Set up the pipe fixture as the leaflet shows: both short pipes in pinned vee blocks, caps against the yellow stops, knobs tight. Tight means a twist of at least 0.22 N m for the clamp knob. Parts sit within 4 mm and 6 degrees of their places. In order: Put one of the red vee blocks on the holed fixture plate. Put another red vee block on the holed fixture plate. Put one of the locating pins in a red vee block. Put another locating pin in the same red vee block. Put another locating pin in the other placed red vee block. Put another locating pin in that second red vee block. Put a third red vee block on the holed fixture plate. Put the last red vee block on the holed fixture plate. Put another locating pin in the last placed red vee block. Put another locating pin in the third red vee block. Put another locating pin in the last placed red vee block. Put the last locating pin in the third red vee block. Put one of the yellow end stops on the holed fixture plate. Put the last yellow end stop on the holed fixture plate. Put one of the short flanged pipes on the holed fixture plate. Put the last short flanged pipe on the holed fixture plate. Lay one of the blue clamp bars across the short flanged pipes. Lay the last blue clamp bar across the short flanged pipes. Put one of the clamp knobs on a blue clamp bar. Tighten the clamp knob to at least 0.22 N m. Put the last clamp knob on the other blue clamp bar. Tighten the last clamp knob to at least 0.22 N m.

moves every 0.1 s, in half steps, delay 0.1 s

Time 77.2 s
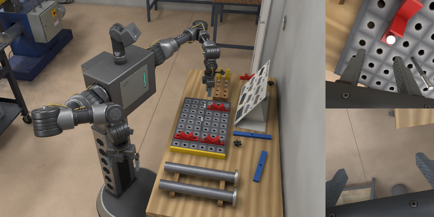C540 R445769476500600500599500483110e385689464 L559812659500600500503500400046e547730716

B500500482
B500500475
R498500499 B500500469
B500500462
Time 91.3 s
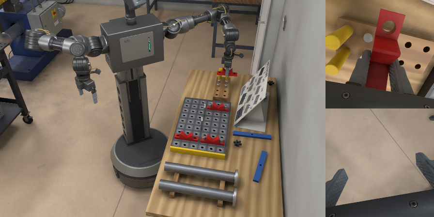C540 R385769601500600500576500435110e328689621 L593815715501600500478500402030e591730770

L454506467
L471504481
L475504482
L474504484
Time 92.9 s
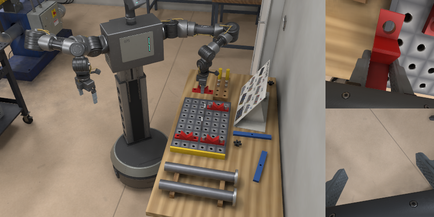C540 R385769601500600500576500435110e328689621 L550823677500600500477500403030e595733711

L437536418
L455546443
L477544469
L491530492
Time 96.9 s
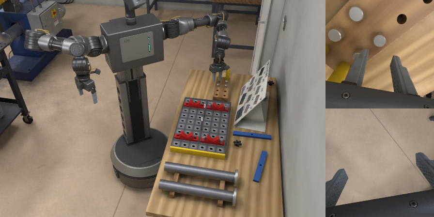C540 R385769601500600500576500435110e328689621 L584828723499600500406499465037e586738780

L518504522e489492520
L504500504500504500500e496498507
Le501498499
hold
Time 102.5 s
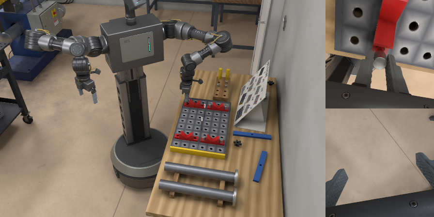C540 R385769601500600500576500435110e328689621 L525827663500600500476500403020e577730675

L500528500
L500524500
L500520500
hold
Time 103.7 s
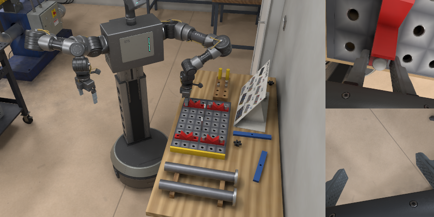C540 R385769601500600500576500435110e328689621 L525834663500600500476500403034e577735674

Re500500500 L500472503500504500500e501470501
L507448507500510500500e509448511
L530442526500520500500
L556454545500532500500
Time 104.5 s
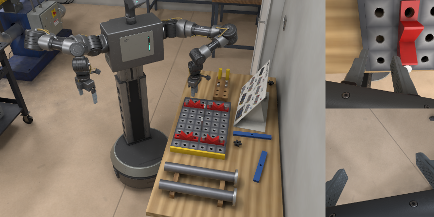C540 R385769601500600500576500435110e328688620 L540823675500600500449500414037e589726693

L581508566500540500500
L584508566501540499500
L582508567501540499500
L584508569500542500500
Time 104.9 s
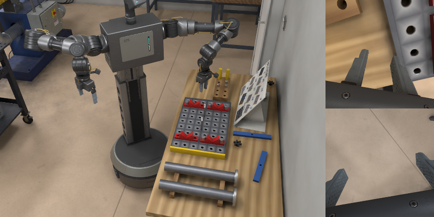C540 R385769601500600500576500435110e328688620 L558825689500600500426500433037e598730728

L582510567500542500500
L582510567499540499500
L582508564500540497500
L584508566500540497500e475526614
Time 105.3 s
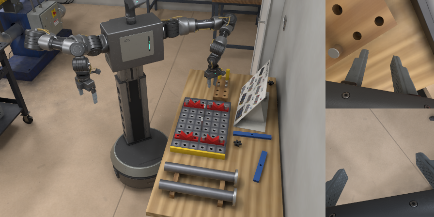C540 R385769601500600500576500435110e328688620 L574826702500600500411500454037e596734754

L584508566501542499500e470526601
L582510567500542500500
L581508566500540500500
L578508563500538500500
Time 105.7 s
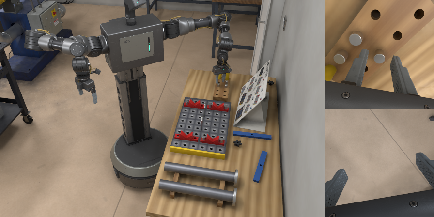C540 R385769601500600500576500435110e328689621 L588828714500600500403499477037e592738768

L567506555501532499500
L552504541500526497500
L530502523500516497500e493494516
hold
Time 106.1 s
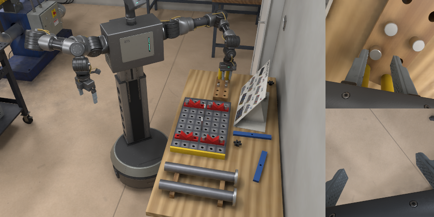C540 R385769601500600500576500435110e328689621 L600829724500600500400500498037e587739779

hold
L499500499
hold
L500512500
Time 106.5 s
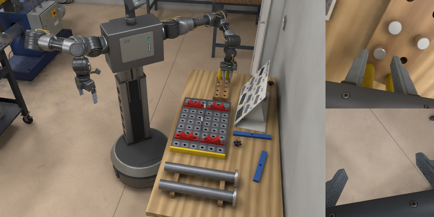C540 R385769601500600500576500435110e328689621 L600829724500600500400500498037e587738778

L499530501
L500542503
L499540501
L500528500
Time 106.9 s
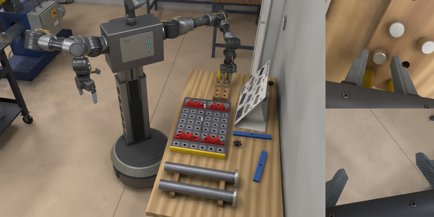C540 R385769601500600500576500435110e328689621 L600836724500600500400500498037e588738776

hold
hold
hold
L500500500500500500463
L500500500
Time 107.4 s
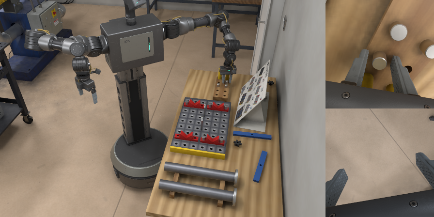C540 R385769601500600500576500435110e328689621 L600837724500600500400500498037e588738776

hold
hold
hold
hold
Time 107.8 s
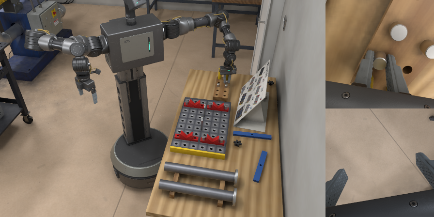C540 R385769601500600500576500435110e328689621 L600837724500600500400500498020e588738776

L500490500
L500470500
L500456500
L499450501
L499460501
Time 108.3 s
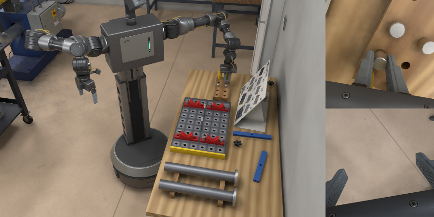C540 R385769601500600500576500435110e328689621 L600832724500600500400500498020e587738778

hold
L500494500
hold
hold
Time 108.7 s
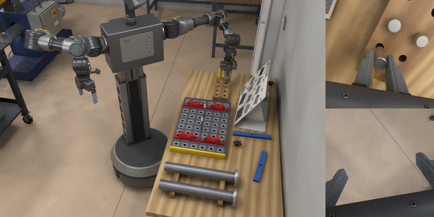C540 R385769601500600500576500435110e328689621 L600828724500600500400500498020e587738779

L488478486500510500500
L472458468500520500500e511486483
L449454441500530500500e523484458
L430470420501534501500
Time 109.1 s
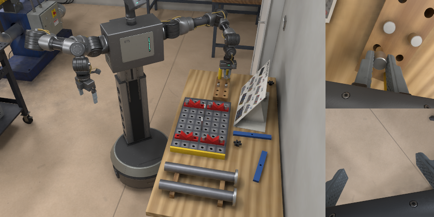C540 R385769601500600500576500435110e328688621 L597823720500600500400501506020e588736776

L420486407501538501500
L417494402500540500500
L420496402499540501500
L420492402499538501500
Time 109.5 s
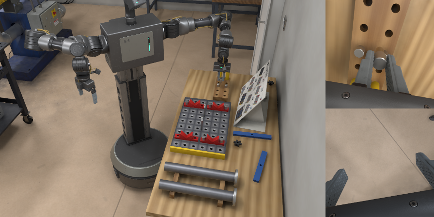C540 R385769600500600500576500435110e328689621 L582820703501600500405501531020e595735756

Re501500501 L421488400499538501500e520490362
Re500500503 L424486397500538500500e510472353
L425484396500540500500e497454346
L428482396500540500500e485440348
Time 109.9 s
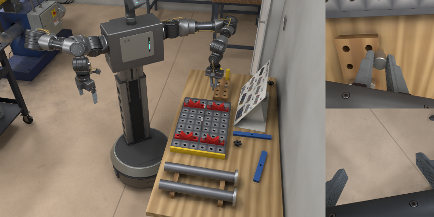C540 R385769601500600500576500435110e328689621 L568818684500600500416500554020e598731728

L428480399500538500500e471440351
L429480400500538500500e462454362
L427484400500538500500e454472368
L425488402499538501500e446480380
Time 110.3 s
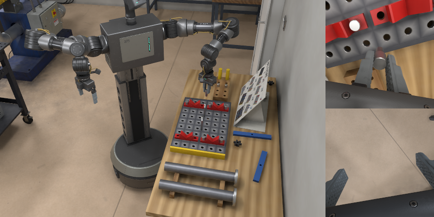C540 R385769601500600500576500435110e328689621 L554815664501600500433500574020e591722700

L421492403499538501500e443488385
L417496405499540501500e436494390
L414498407500540500500e426494392
L413504409500540500500
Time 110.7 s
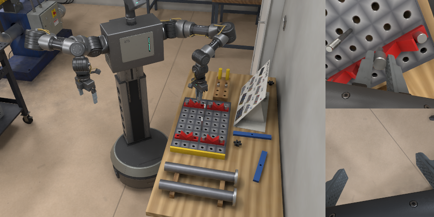C540 R385769600500600500576500435110e328689621 L539814645500600500454500589020e579720678

L414506405500538500500
L420508402499538501500
L429510397499538501500
L436512393497540500500
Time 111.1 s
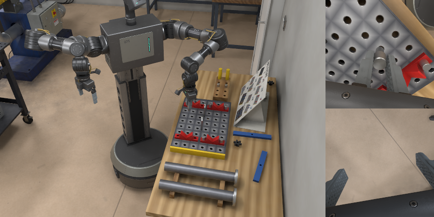C540 R385769600500600500576500435110e328689621 L523815627500600501478499598020e563721661

L445512387499540499500
L452514385499538499500
L457516385497538500500
L462522389497536500500
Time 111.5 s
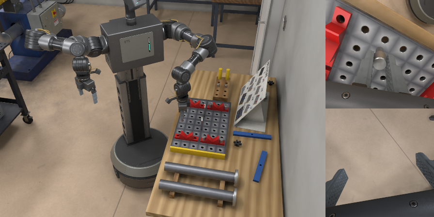C540 R385769601500600500576500435110e328689621 L513817608500600501501499600020e548723651

L471528412497530500500
L481532438499524499500
L494524469499514499500
L500510489
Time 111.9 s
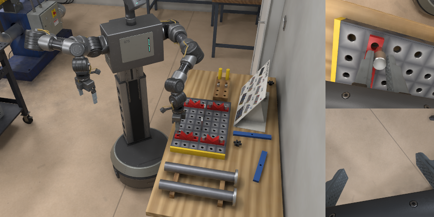C540 R385769600500600500576500435110e328689621 L507823590500600500522500598020e529728643

hold
hold
hold
hold
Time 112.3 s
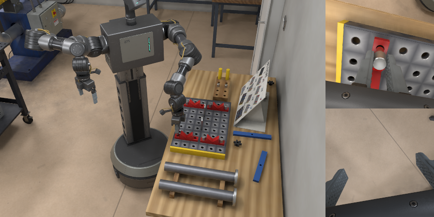C540 R385769601500600500576500435110e328689621 L507824589500600500524500597020e527729642

L501508501
L504516501
L504524501
L503524500
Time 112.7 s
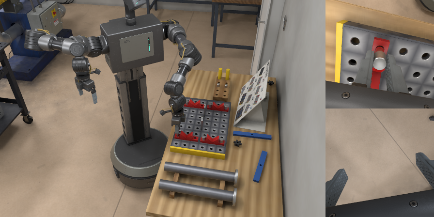C540 R385769601500600500576500435110e328689621 L507825589500600500524500597020e527730642

L500526500501500499500
L500528500
L499526501
L499522501
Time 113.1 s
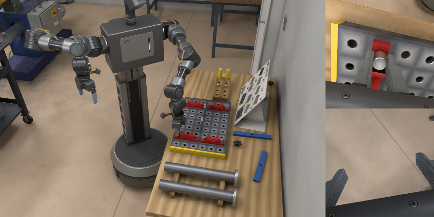C540 R385769601500600500576500435110e328689621 L507831589501600501524499597020e526734641

hold
L500506500
hold
hold
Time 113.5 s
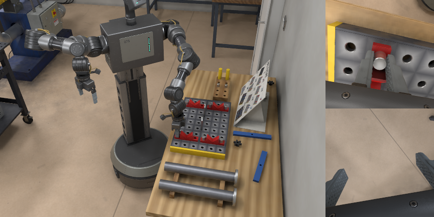C540 R385769601500600500576500435110e328689621 L507833589501600500524500597020e525736641

hold
L500504500500500500514
hold
hold
hold
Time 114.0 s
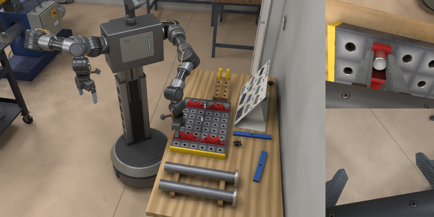C540 R385769601500600500576500435110e328689621 L507833589501600500524500597033e525736641

hold
hold
L503484503500498500503
L506458508500496500500
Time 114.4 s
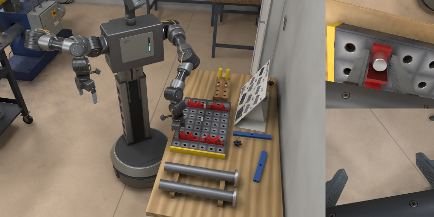C540 R385769601500600500576500435110e328689621 L507833589501600500524499597037e525736641

L518438528500492500500
L535436558500488500500
L553446586500484500500
L562458600501482501500
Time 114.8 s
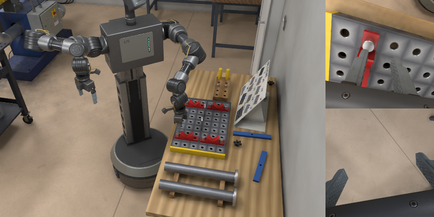C540 R384769600500600500576500435110e328689621 L513822598501600500517500599037e540726647

L564470604501482501500
L565482606501482501500
L564492607501482501500
L565500609501480501500e594492575
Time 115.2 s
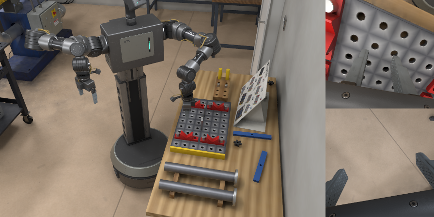C540 R385769601500600500576500435110e328689621 L525817618501600500505500600037e561722659

L567504610501480501500e586494578
L567508610500482500500
L564512607501482501500
L564512607503482500500
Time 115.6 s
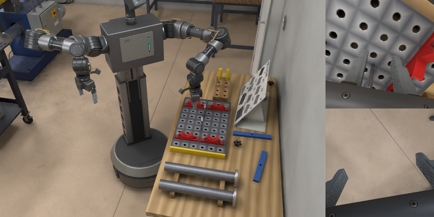C540 R385769601500600500576500435110e328689621 L536818636500600499494501600037e573721671

L564512604503482500500
L564512604500482500500
L562514606500480500500
L564514607500480500500e550512616
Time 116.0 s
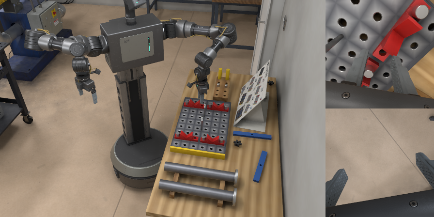C540 R385769600500600500576500435110e328689621 L549821659500600500480500598037e589724695

L564514607501482499500e546512623
L565514606500482500500e536514631
L565514606500482500500
L566514604501482501500
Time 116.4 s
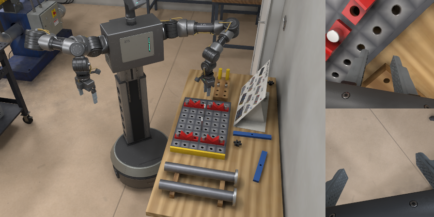C540 R385769601500600500576500435110e328689621 L560823677500600500469500595037e596726714

L566514604501482499500
L566514604501482499500
L566514604500482500500
L566514602500482500500
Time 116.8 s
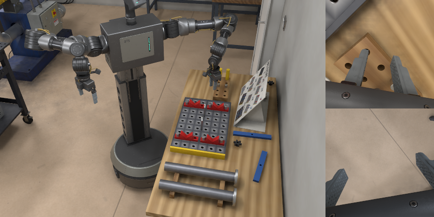C540 R385769601500600500576500435110e328689621 L574826699500600500457500590037e597733750

L559514592500482500500
L547514575501486499500
L531510549501490499500
L515504525501496499500
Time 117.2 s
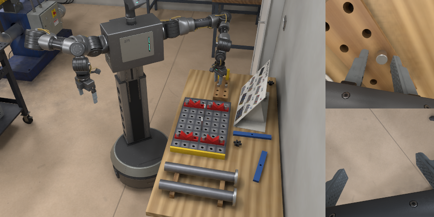C540 R385769601500600500576500435110e328689621 L584829714500600500448500586037e591738770

hold
hold
hold
L501520499
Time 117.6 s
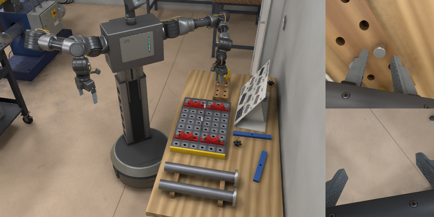C540 R385769601500600500576500435110e328688621 L584829715500600500448500585037e590739771

L500540500
L500546500
L499536499
L499520499
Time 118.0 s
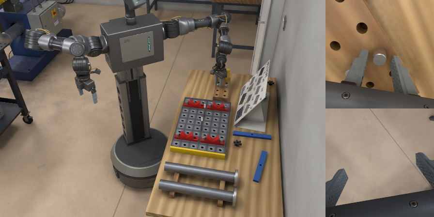C540 R385769601500600500576500435110e328688621 L584836715500600500448500585037e591738769

hold
L500500500
L500498500500500500463
hold
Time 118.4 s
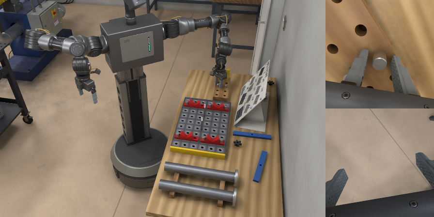C540 R385769601500600500576500435110e328688621 L584837715500600500448500585035e592738767

L500500500
hold
L500498500
L500482500
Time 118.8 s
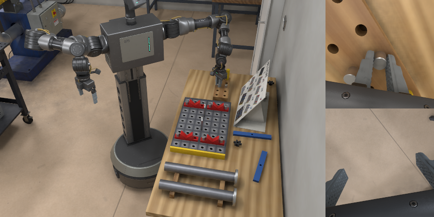C540 R385769601500600500576500435110e328688621 L584837715500600500448500585020e592738767

L500462500
L500450500
L499452501
L499470501
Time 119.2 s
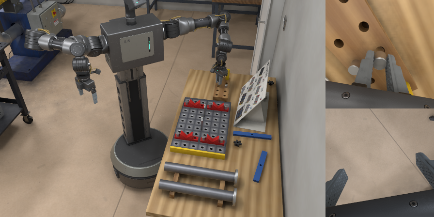C540 R385769601500600500576500435110e328688621 L584830715500600500448500585020e591738770

L500488500
hold
hold
hold
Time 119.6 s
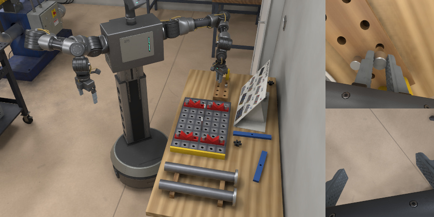C540 R385769601500600500576500435110e328688621 L584828715500600500448500585020e590738771

L485490478500510500500
L470482453500520500500
L454478423500530500500
L445480409500534500500
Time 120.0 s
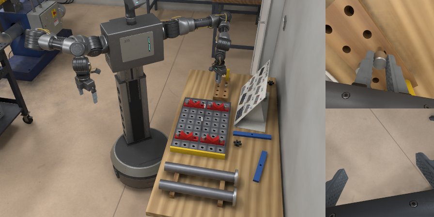C540 R385769601500600500576500435110e328688621 L580825708500600500458500591020e594736762

L439482398500538500500
L438484397499538501500
L438488397499540501500
L439490398500538500500
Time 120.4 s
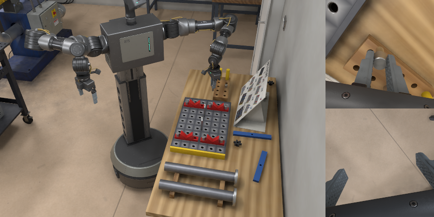C540 R385769600500600500576500435110e328688621 L570823691500600500478500598020e598732742

L438490397500540500500
L438490397500538500500
L439494398499538501500
L444500405499536501500
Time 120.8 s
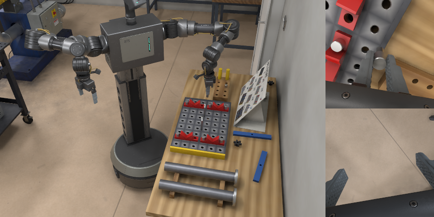C540 R385769600500600500576500435110e328688621 L558821671500600500504500600020e596730715

L454512426499530501500
L469520448500522500500
L487516473500512500500
L495506490
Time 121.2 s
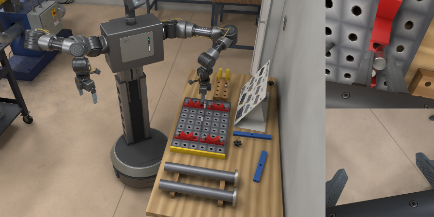C540 R385769600500600500576500435110e328688621 L550824658500600501522499597020e591730697

hold
hold
L499498501499500499500
L500500500
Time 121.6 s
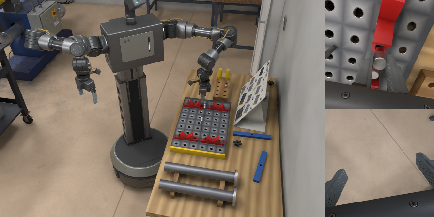C540 R385769601500600500576500435110e328688621 L550824657500600500523500597020e590731695

L500500500
hold
L500504500
L500512500
L500520500
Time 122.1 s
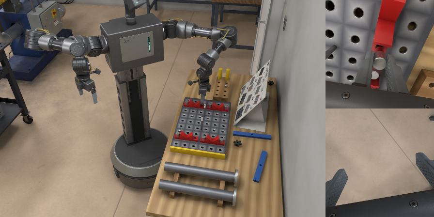C540 R385769601500600500576500435110e328688621 L550825657500600500523500597020e590732695

L500524500
L500526500e497510494
L501528501
L501528501
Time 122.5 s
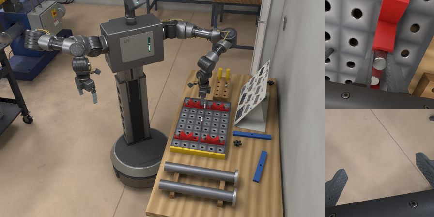C540 R385769601500600500576500435110e328689621 L550829657500600500523500597020e589734694

L500524500
L500516500
hold
hold
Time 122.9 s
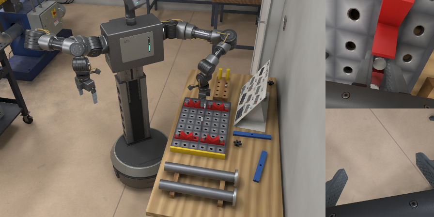C540 R385769601500600500576500435110e328689621 L550833657500600500524500597020e589736694

hold
L500506500501500501515
L500506500501500501514
hold
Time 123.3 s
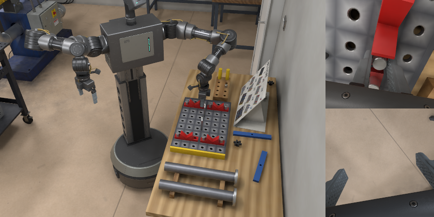C540 R385769601500600500576500435110e328689621 L550834657500600501524500597035e589737694

hold
L500494503499500499503
L503474506499498499500
L512454514500494500500
